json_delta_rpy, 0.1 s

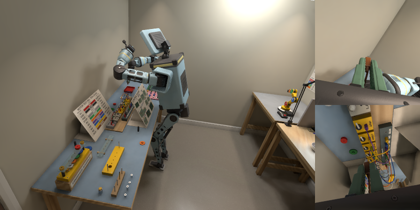R 467 -40 247, -5 57 -82, -99 -14 -4, 11. L 514 -86 571, 59 -77 -25, -73 -64 23, 11. Base. Camera -328 1580 995, 23 -84 -49, -95 -30 8

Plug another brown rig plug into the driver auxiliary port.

{"right": {"grip": 0.00}, "left": {"grip": 0.00}, "base": {"forward": 1.1, "left": -6.2, "turn_left": -1.6}}
